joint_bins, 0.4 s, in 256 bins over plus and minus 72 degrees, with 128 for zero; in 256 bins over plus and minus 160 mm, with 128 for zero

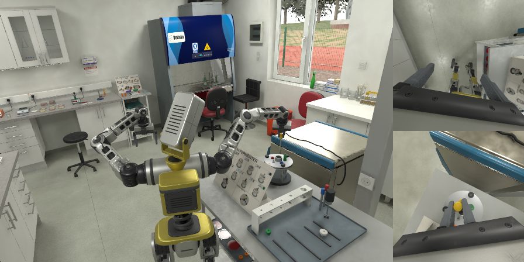R joints 129 32 110 53 57 66 130, 407 -710 312, 36 -20 -91, -49 -87 0, 17. L joints 107 39 -74 99 -71 114 -114, 407 165 372, 0 0 -100, 0 -100 0, 110. Torso joints 488. Base. Camera -980 8 1004, 92 -10 -39, -14 -99 -7

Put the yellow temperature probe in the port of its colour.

127 128 129 129 129 126 127 1 128 128 128 128 128 128 128 255 128 128 128 128
